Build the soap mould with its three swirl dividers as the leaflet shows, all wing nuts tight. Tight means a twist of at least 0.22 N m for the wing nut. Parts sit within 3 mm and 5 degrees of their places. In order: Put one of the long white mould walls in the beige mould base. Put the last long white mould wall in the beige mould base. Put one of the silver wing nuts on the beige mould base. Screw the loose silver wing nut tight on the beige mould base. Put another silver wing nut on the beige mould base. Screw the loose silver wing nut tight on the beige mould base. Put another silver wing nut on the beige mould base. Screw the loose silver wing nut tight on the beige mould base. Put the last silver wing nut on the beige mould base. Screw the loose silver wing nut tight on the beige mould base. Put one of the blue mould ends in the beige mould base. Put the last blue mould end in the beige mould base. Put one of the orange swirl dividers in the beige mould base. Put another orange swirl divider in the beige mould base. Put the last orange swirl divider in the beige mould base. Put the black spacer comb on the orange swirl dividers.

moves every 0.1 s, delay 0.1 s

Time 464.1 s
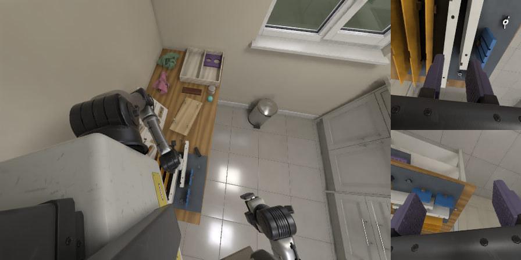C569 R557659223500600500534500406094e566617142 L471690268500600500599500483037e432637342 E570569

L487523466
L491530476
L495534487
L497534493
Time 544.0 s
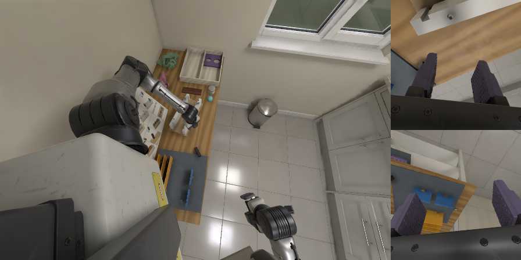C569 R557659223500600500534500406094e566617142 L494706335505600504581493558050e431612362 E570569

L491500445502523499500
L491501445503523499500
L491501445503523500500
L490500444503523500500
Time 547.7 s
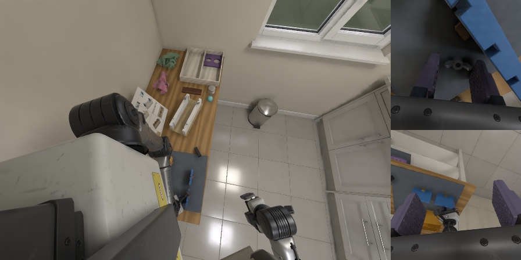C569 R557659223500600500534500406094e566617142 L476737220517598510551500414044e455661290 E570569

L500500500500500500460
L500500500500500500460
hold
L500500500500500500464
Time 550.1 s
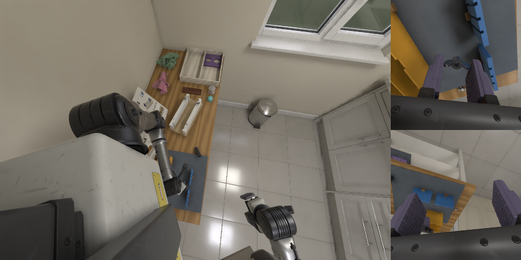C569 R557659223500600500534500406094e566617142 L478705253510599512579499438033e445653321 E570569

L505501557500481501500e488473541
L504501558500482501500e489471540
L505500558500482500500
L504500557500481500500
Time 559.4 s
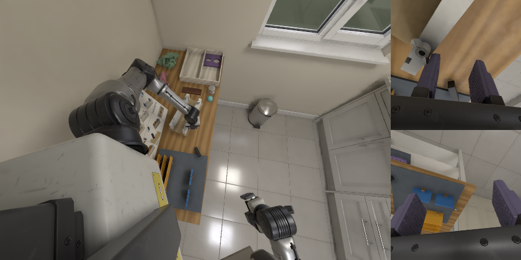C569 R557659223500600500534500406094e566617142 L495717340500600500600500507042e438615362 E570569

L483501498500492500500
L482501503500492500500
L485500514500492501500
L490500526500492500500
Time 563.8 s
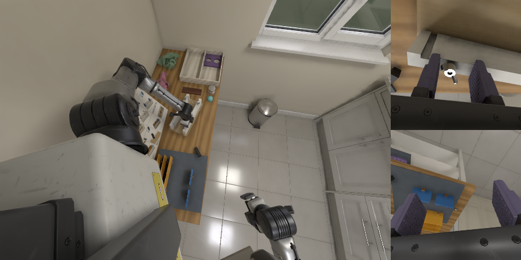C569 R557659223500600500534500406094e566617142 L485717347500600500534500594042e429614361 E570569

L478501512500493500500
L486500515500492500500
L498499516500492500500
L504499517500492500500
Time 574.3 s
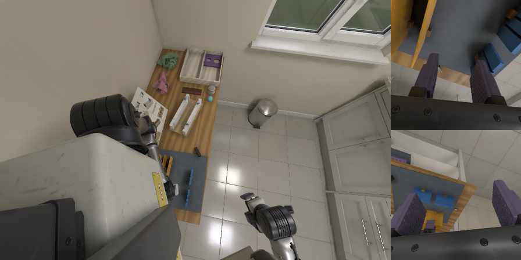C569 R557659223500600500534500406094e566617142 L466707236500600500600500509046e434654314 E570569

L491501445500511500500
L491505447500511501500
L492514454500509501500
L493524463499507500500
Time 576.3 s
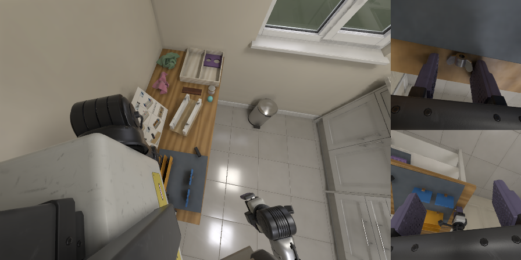C569 R557659223500600500534500406094e566617142 L460740204499600500599501488046e442661276 E570569

hold
L500501500
L500501500500500500460
L500501500500500500460
L500501500500500500460
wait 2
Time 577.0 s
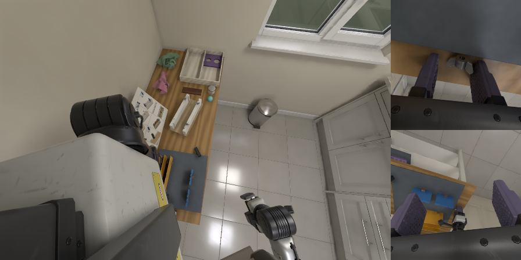C569 R557659223500600500534500406094e566617142 L460741204500600500599500488046e442661276 E570569

L499500500500500501463
hold
hold
hold
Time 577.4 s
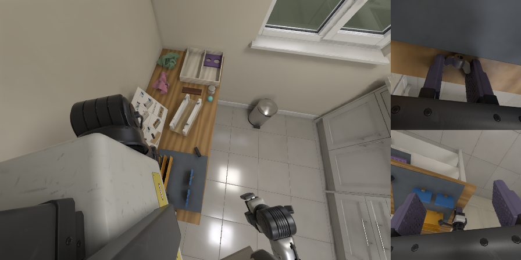C569 R557659223500600500534500406094e566617142 L460741204499600500599501488032e442661276 E570569

hold
L500494500e503500504
L500485500
L501472500
L500461501
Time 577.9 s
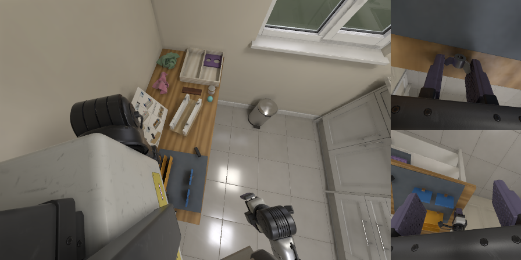C569 R557659223500600500534500406094e566617142 L460737204499600500599501488032e443661278 E570569

L503455505500498500500
L508455510500494500500
L516462521501487500500
L524471532501480500500
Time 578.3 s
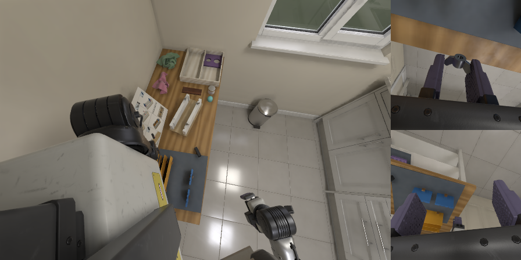C569 R557659223500600500534500406094e566617142 L462718207499600499600501494032e440661284 E570569

L530483542500475500500
L534493547500473500500
L535499549501471500500
L536500548501471499500
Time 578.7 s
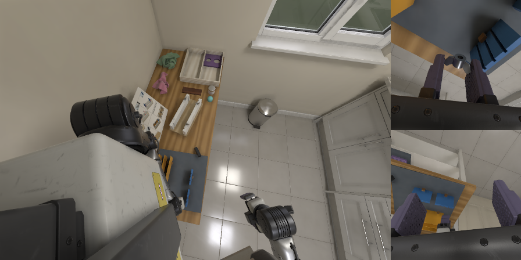C569 R557659223500600500534500406094e566617142 L475712224499600499595502530032e437660295 E570569

L536500548500471499500e499495523
L535500548500471500500
L536500548500471500500
L535500547500472500500
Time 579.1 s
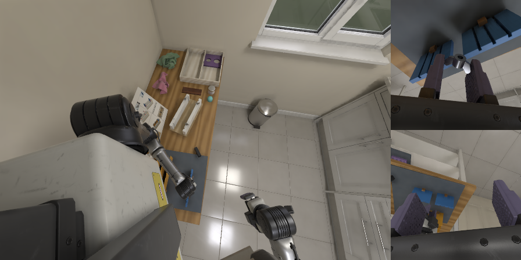C569 R557659223500600500534500406094e566617142 L490712245499600499574501567032e436658304 E570569

L535500548501472500500
L535501548501472500500
L533505545500473500500
L530510540500476499500
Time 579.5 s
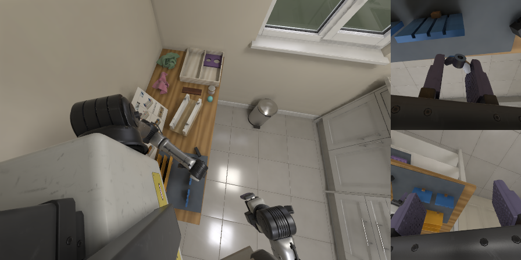C569 R557659223500600500534500406094e566617142 L505712265499600499540501591032e437656309 E570569

L524517532500481499500
L517523523500486500500
L510525514500491500500
L506524508501495500500
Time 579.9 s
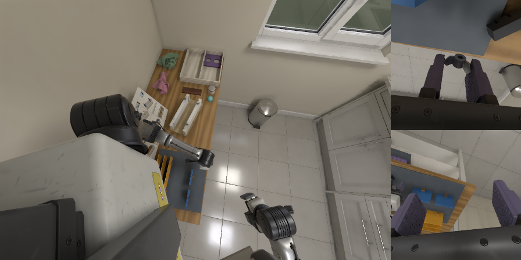C569 R557659223500600500534500406094e566617142 L514720277500600498515502599032e440657310 E570569

L503522504
L502520502500499500500
L501518501
L500516500
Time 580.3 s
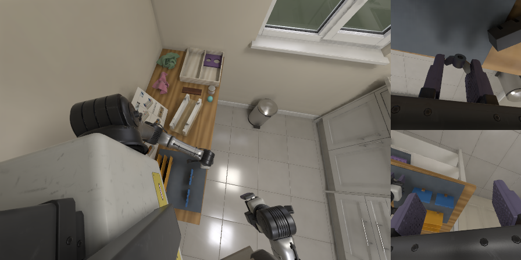C569 R557659223500600500534500406094e566617142 L516729279499600499512501599032e443658307 E570569

L500516499
L499516500
L500515500
L500512500
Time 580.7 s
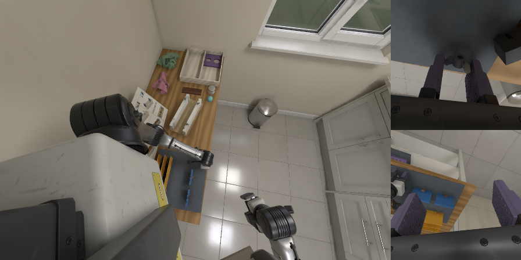C569 R557659223500600500534500406094e566617142 L516736279499600499512501599032e445658306 E570569

L500507500
L500502500
hold
hold
hold
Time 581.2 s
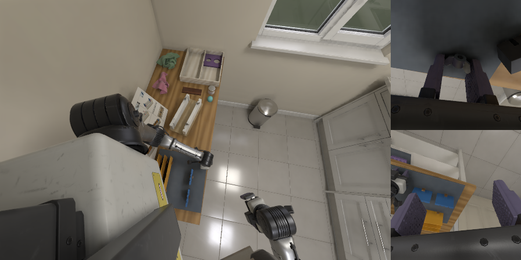C569 R557659223500600500534500406094e566617142 L516739279500600499512501599032e446659304 E570569

L500500500500500500514
hold
hold
hold
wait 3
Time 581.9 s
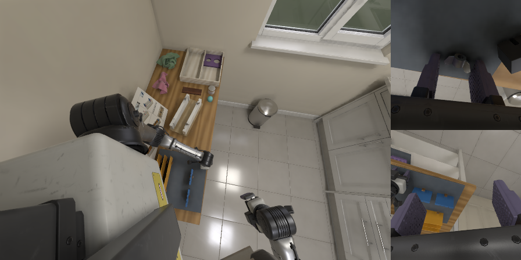C569 R557659223500600500534500406094e566617142 L516739279500600499512501599046e446659304 E570569

hold
L500494500
L500486500
L500475501500502500500
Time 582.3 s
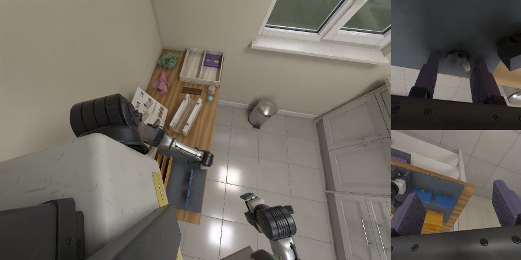C569 R557659223500600500534500406094e566617142 L516737279500600499512501599046e445659305 E570569

L500467500500505500500
L500469500500513500500
L500477499500521500500
L500487500500531500500
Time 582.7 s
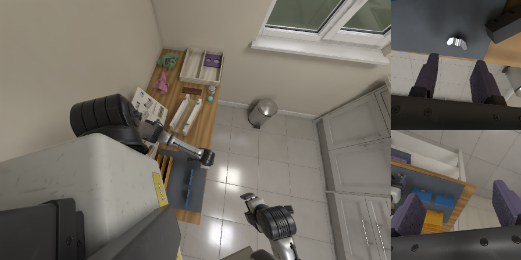C569 R557659223500600500534500406094e566617142 L516725279500600499525501597046e443657309 E570569

L501494500500538500500
L501499500500542499500
L501500499500543499500
L500500499500543500500
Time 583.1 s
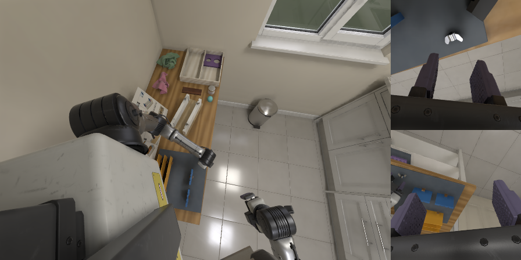C569 R557659223500600500534500406094e566617142 L516722279500600499567500574046e448654319 E570569

L501500500500543500500
L501500500500544500500
L500500499500543500500
L500500500500543500500
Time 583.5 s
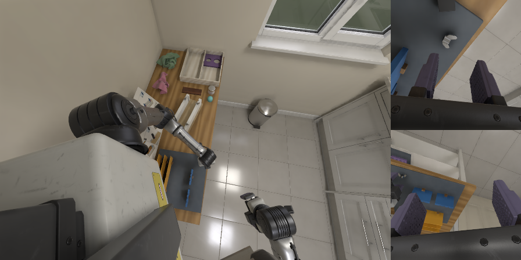C569 R557659223500600500534500406094e566617142 L516722279500600500599500511046e456650327 E570569

L501500499500543500500
L501500500500543500500
L501500499500543500500
L500500500500544500500
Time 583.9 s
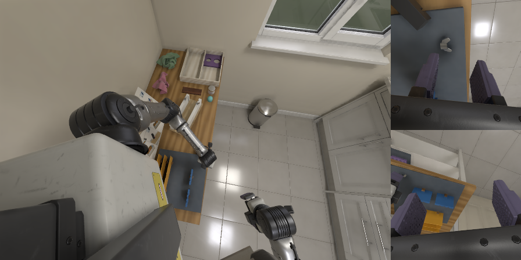C569 R557659223500600500534500406094e566617142 L516722278500600500590500457046e463646333 E570569

L501500499500544500500
L501500500500543500500
L501500500500542500500
L500500500500541500500
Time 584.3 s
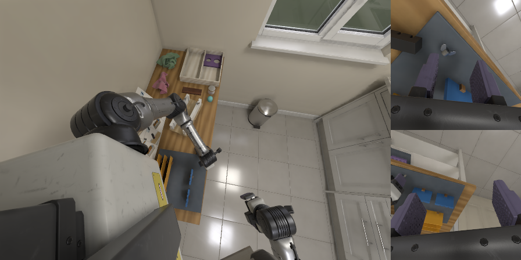C569 R557659223500600500534500406094e566617142 L517722278500600500540500408046e472641337 E570569

L500501499500539500500
L500508499500531500500
L501515500500521500500
L500517499500512500500
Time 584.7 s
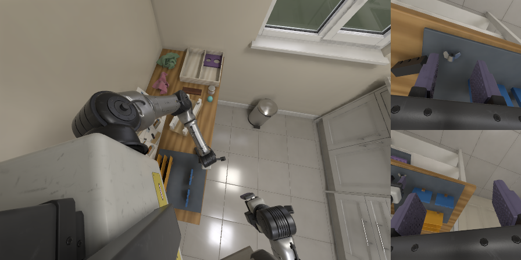C569 R557659223500600500534500406094e566617142 L517725278500600500490500401046e479638339 E570569

L500515500500505500500
L500509500
hold
hold
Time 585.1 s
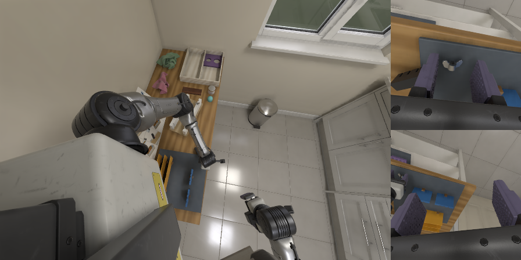C569 R557659223500600500534500406094e566617142 L517730278500600500482500402046e481639336 E570569

hold
L498506502500500501500
L497512504500501501500
L497517504
L498519504
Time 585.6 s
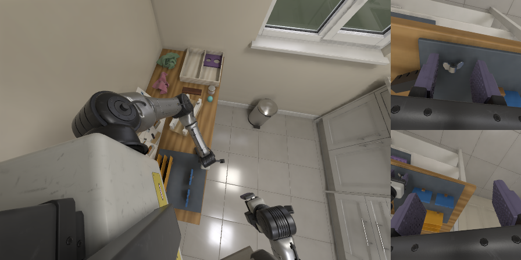C569 R557659223500600500534500406094e566617142 L516731278499600500482500402046e481640335 E570569

L499515502
L500509501
L500504500
hold
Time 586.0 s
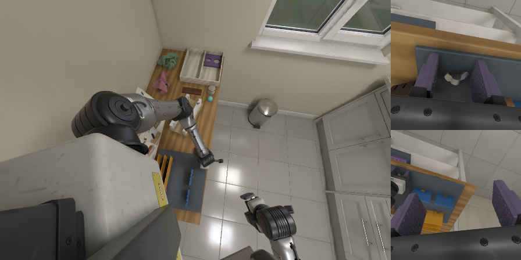C569 R557659223500600500534500406094e566617142 L516738280499600500482500402046e480641333 E570569

L500500500
L501500500500500500460
L501500500500500500460
L500500500500500500460
L500500500500500500460
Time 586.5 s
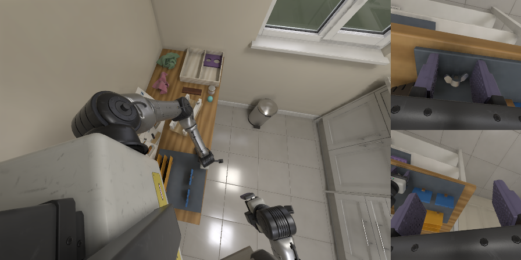C569 R557659223500600500534500406094e566617142 L516739280499600500482500402043e480642332 E570569

L500500500500500500465
L500500500
hold
hold
L500494500
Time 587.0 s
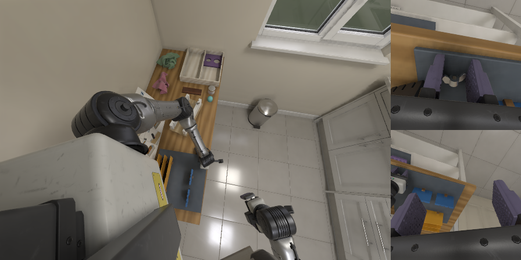C569 R557659223500600500534500406094e566617142 L516739280499600500482500402032e480642332 E570569

L499486501
L498475503500500497500
L495468507499500493500
L487471516497500484500
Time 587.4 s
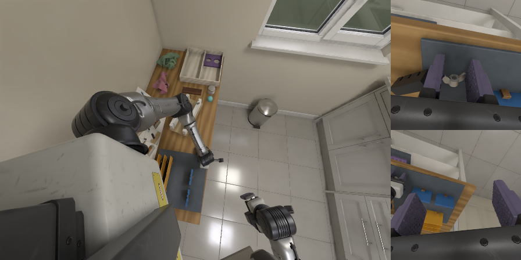C569 R557659223500600500534500406094e566617142 L515731280503600500482500402032e479639336 E570569

L480478525495500475500
L475487527494500472500
L477494526495500472500
L479497524495500473500
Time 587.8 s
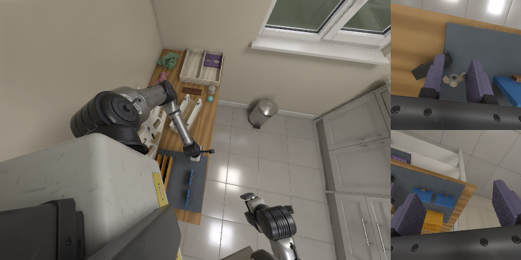C569 R557659223500600500534500406094e566617142 L508723290536593494482500402032e461633349 E570569

L480498521496501477500
L483499518496501481500
L486499516497500483500e455498492
L485499516497500483500
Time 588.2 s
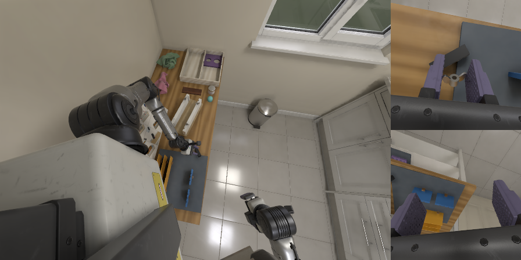C569 R557659223500600500534500406094e566617142 L501722299563577488482500402032e439630351 E570569

L484501517498500484500
L485506516498500485500e481501492
L486509514498500485500e495504495
L488510513497500485500
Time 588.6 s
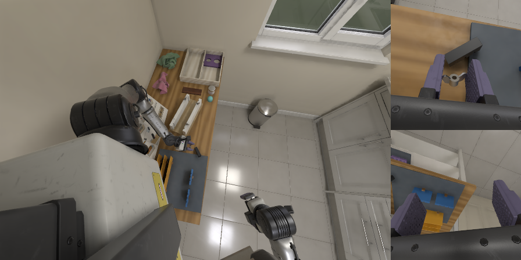C569 R557659223500600500534500406094e566617142 L494723306579560486482501402032e425630347 E570569

L490514510497500488500
L493519507498500492500
L496520503499500495500
L498518502
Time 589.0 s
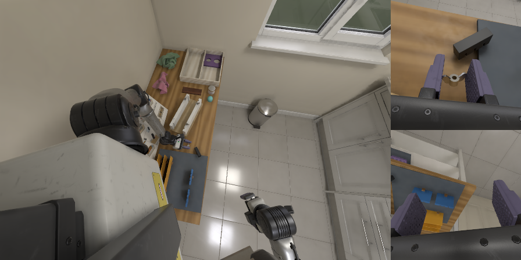C569 R557659223500600500534500406094e566617142 L490730310587546484482501402032e427634344 E570569

L499515501
L500512500500500500500
hold
L500502500
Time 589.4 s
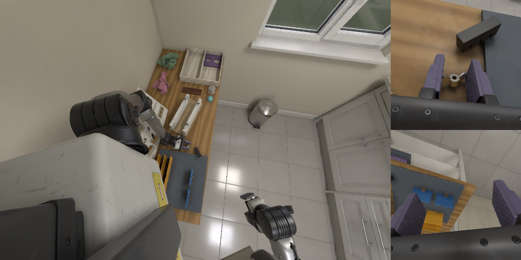C569 R557659223500600500534500406094e566617142 L490735310588545484482501402032e430638340 E570569

hold
hold
L500502500
L500502500500500501515
L500502500500500501514
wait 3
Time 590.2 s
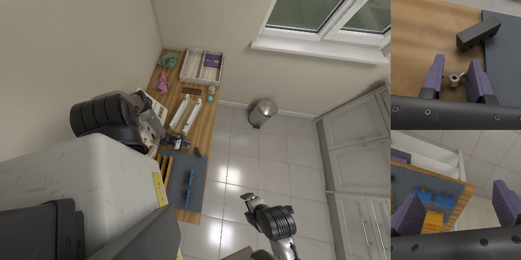C569 R557659223500600500534500406094e566617142 L490736310588545484482500402034e430639340 E570569

hold
L500500501
hold
hold
hold
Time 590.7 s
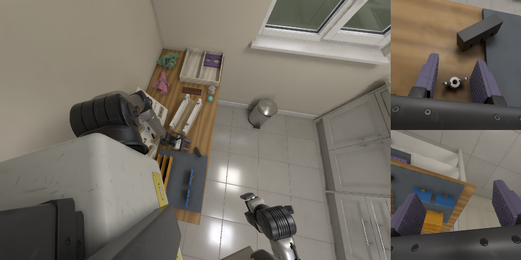C569 R557659223500600500534500406094e566617142 L490736310587546484482500402046e430639339 E570569

L500494500
L500487500
L500477500500500501500
L500469500500500503500
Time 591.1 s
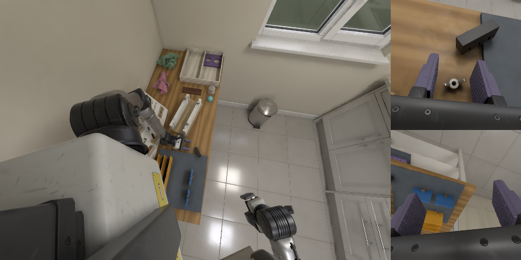C569 R557659223500600500534500406094e566617142 L490732310587546484482501402046e429637341 E570569

L499471501500498510500
L498478501499497516500
L499488499498497518500
L499496500499497518500e492490505
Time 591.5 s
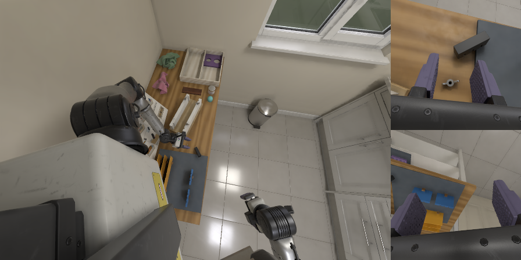C569 R557659223500600500534500406094e566617142 L490722310579560486485497401046e423627349 E570569

L499501499499496518500
L498501499499496518504
L499501501500495520500
L497503501500494523500e536491518
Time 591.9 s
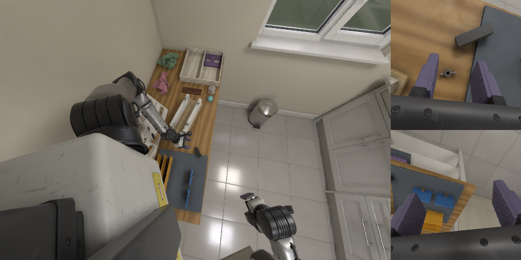C569 R557659223500600500534500406094e566617142 L489721310561578489492492401046e424623352 E570569

L495503501500494524500
L495503501502493526500
L494504501503492530500
L495507500503492530500
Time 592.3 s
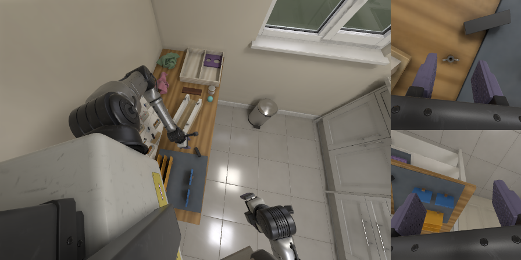C569 R557659223500600500534500406094e566617142 L487723310530595495505494400050e438620358 E570569

L496513500503493524500
L496517500502495516500
L498517500501497508500
L500512501501499503500
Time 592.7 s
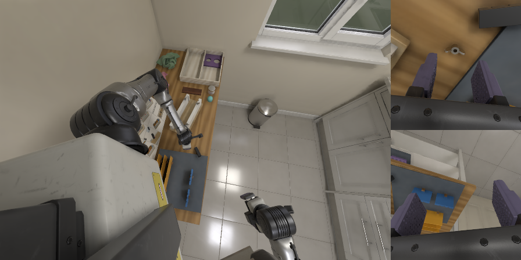C569 R557659223500600500534500406094e566617142 L485728310501600499514499401050e450624357 E570569

L500506500
hold
hold
L500505500500499500494
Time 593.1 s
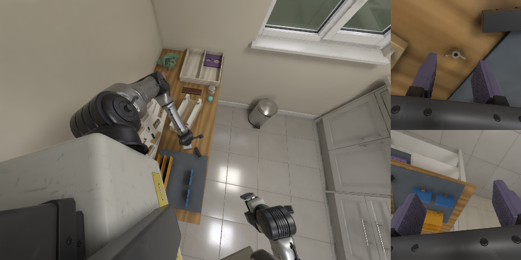C569 R557659223500600500534500406094e566617142 L486731310500600500515500401050e452626356 E570569

L501510500
L501515500
L500517500500500500504
L499515500
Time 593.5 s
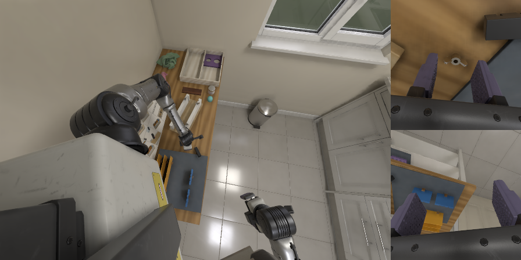C569 R557659223500600500534500406094e566617142 L486735310499600500516500401044e453628354 E570569

L500511499
L500506500
hold
hold
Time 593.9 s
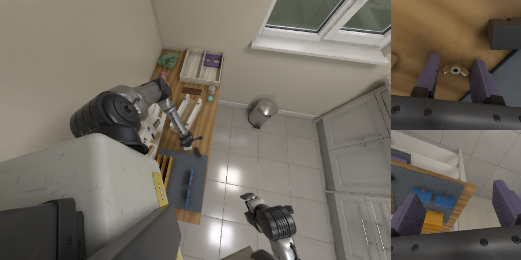C569 R557659223500600500534500406094e566617142 L486739310499600500516500401044e454630352 E570569

L500500500500500500460
L500500500500500500460
L500500500500500500460
hold
L500500500500500500465
hold
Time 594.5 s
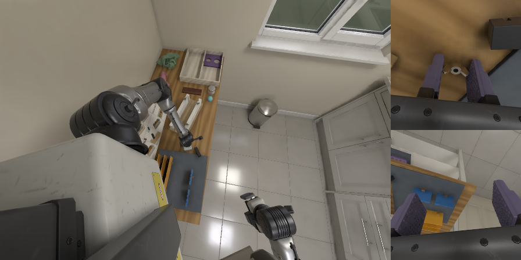C569 R557659223500600500534500406094e566617142 L486739310499600500516500401034e454630352 E570569

hold
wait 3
L501493500
L501484500
L500471501
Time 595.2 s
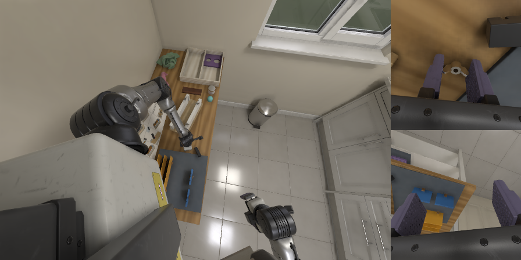C569 R557659223500600500534500406094e566617142 L486737310500600500516500401033e454630352 E570569

L499461501
L499455502500499500500
L498453505500496500500
L493455513500488500500
